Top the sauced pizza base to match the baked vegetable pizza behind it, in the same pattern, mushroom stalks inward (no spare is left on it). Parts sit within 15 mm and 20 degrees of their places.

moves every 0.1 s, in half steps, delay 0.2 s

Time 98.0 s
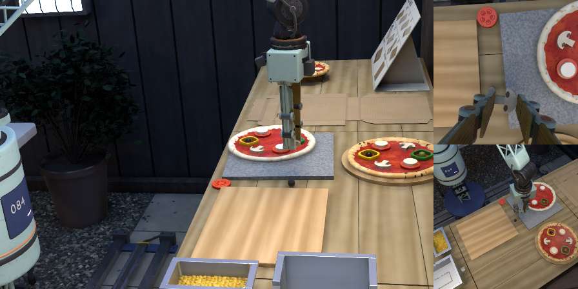C522 R535660649500600499538501593040e457488636

R502502604503512501500
R501502604504512499500
R501502606504512499500
R501506606502512499500
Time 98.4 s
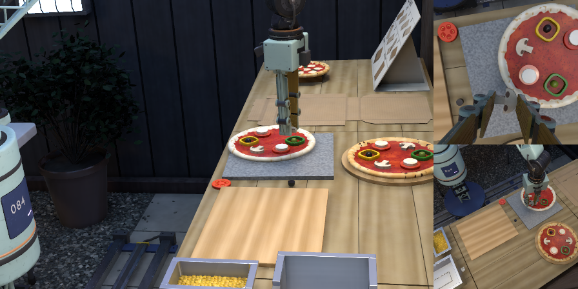C522 R535659672500600499547501588040e456490650

R501512606502512499500
R501520604504512499500
R502526597504512499500
R505530588504510499500
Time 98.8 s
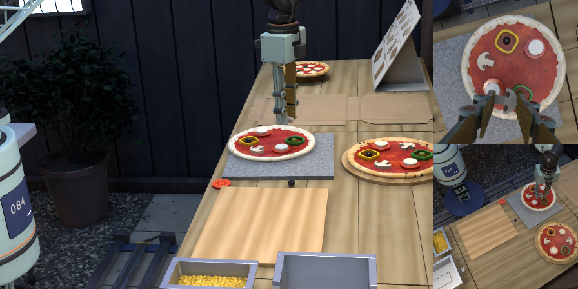C522 R535661695500600499555501583040e456495663

R503538571504510499500
R500544551504508499500
R500544530503506497500
R499538513503506497500
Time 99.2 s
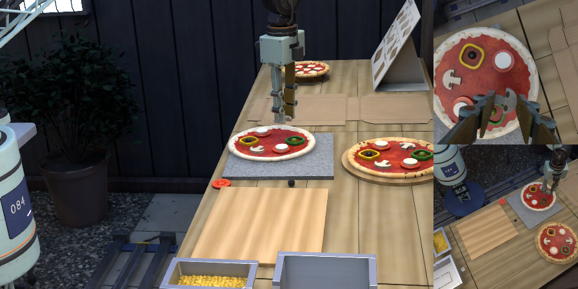C522 R536668712499600499562501579040e457503675

R499528503
R499518498
R499518498
R498522501
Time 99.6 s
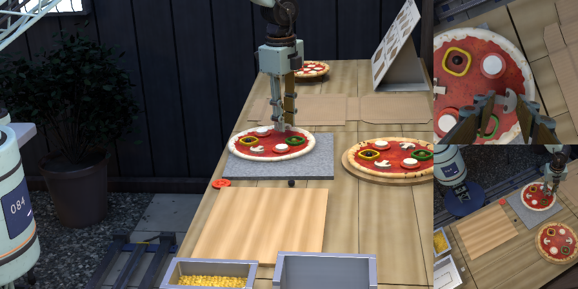C522 R535675715501600500564500577040e459508679

R498522501
R500516500
hold
hold
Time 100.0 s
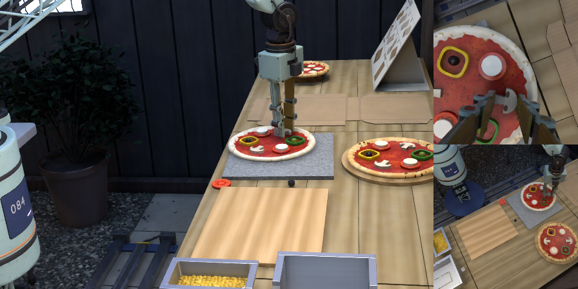C522 R535680715501600500564500577040e461510679

hold
R500500500500500500515
R500500500500500500509
hold
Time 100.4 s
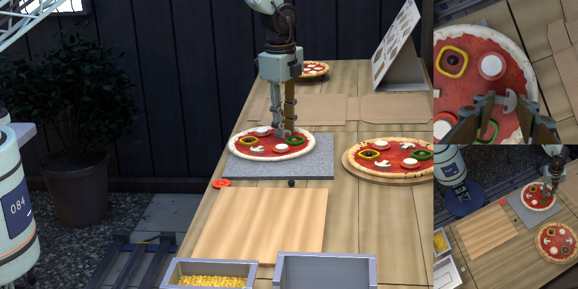C522 R535680715501600500564499577040e461511679

hold
hold
hold
hold
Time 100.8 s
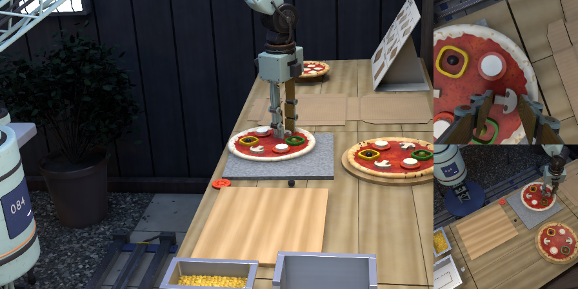C522 R535680715501600500564499577049e461511679

hold
R500492500
R502480499
R501460497
R499444496
R495424493
R495412491499500503540
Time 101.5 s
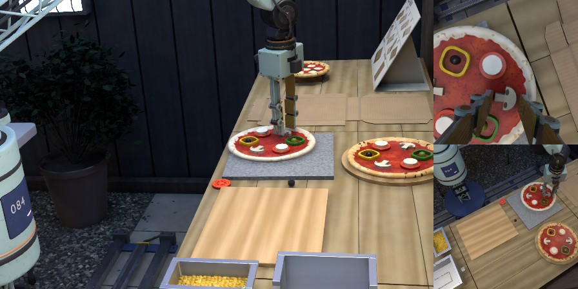C522 R536676715501600500564499577049e459508679

R487410481499500503540
R479414472499500503540
R468418461499500503540
R464422454499500503540
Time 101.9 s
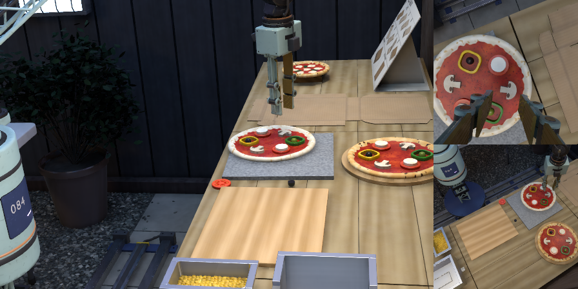C522 R534658713501600500564499577053e453496674

R458430445499500503540
R458436439499500503540
R456446433499500503540
R456456433498500505540
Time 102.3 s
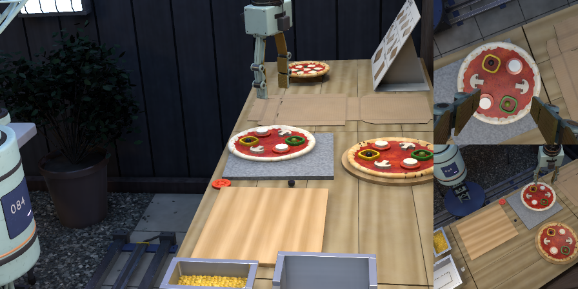C522 R526642703502600501564498577100e442481666

R459464441498500505540
R465470451497500503534
R475480467
R484488480
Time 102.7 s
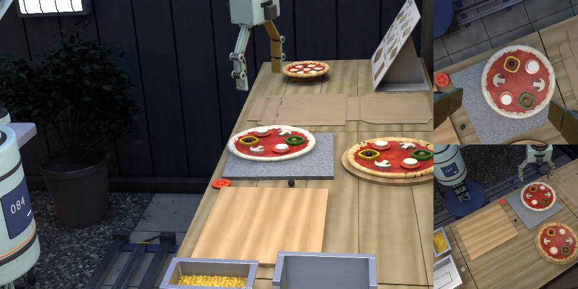C522 R517631690502600501564498577157e433469656

R495498491
R497498497
hold
hold
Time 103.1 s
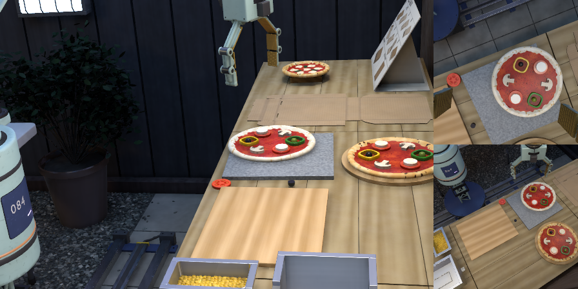C522 R513628685502600501564498577176e429466653

hold
hold
hold
hold
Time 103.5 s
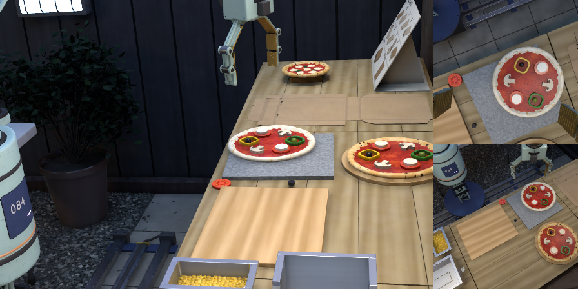C522 R513628684501600500564499577176e429466654

hold
hold
hold
hold
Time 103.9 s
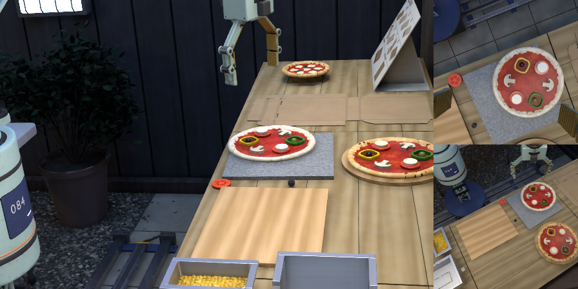C522 R513628685501600500564500577176e430466654

hold
hold
hold
hold
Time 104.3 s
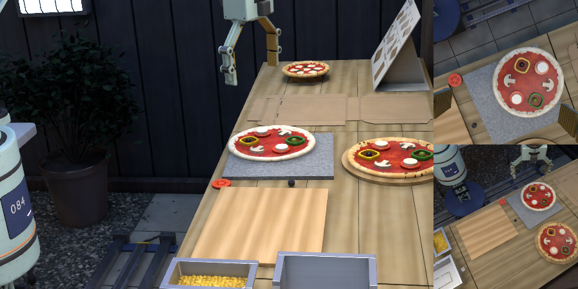C522 R513628685501600500564500577176e430466654

done
